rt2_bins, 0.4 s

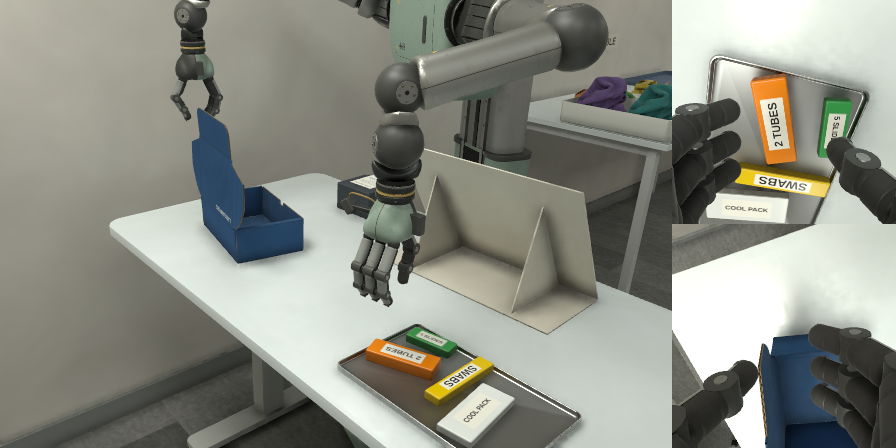R 623 -201 1016, 0 0 -100, -99 -13 0, 34, tips 0 -27 145, 23 25 146, 0 25 147, -23 25 147. L 432 561 890, 0 0 -100, -87 -50 0, 57, tips 0 38 145, 23 -37 146, 0 -37 146, -23 -37 146. Base. Camera 822 1363 1361, -32 -87 -38, -94 34 2

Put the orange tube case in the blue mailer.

0 128 128 128 128 128 128 187 128 128 128 128 128 128 128 128 128 128 128 128 120 163 127 128 128 167 138 128 128 128 128 128 128 128 128 128 128 128 128 128 128 128
